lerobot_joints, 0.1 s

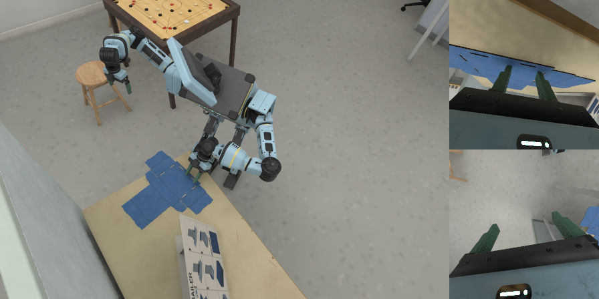R joints 45 118 19 106 127 -108 24, 355 -445 1085, 0 0 -100, 0 100 0, 110. L joints 121 38 -83 127 -127 83 -107, 530 90 873, 61 -18 -77, 28 96 0, 50. Torso joints 281. Base. Camera 1119 544 2251, -50 -23 -83, -48 88 4
{"right_j1.pos": 45.2, "right_j2.pos": 118.0, "right_j3.pos": 18.9, "right_j4.pos": 106.3, "right_j5.pos": 126.6, "right_j6.pos": -107.6, "right_j7.pos": 24.3, "right_grip.pos": 100, "left_j1.pos": 121.2, "left_j2.pos": 37.8, "left_j3.pos": -82.8, "left_j4.pos": 126.7, "left_j5.pos": -127.3, "left_j6.pos": 83.3, "left_j7.pos": -107.2, "left_grip.pos": 45, "t1.pos": 280.8, "forward.pos": 0.0, "left.pos": 0.0, "turn_left.pos": 0.0}

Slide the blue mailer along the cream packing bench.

{"right_j1.pos": 45.2, "right_j2.pos": 118.0, "right_j3.pos": 18.9, "right_j4.pos": 106.3, "right_j5.pos": 126.6, "right_j6.pos": -107.6, "right_j7.pos": 24.4, "right_grip.pos": 100, "left_j1.pos": 121.2, "left_j2.pos": 38.3, "left_j3.pos": -82.7, "left_j4.pos": 124.6, "left_j5.pos": -127.0, "left_j6.pos": 82.0, "left_j7.pos": -109.3, "left_grip.pos": 45, "t1.pos": 280.8, "forward.pos": 0.0, "left.pos": 0.2, "turn_left.pos": 0.0}
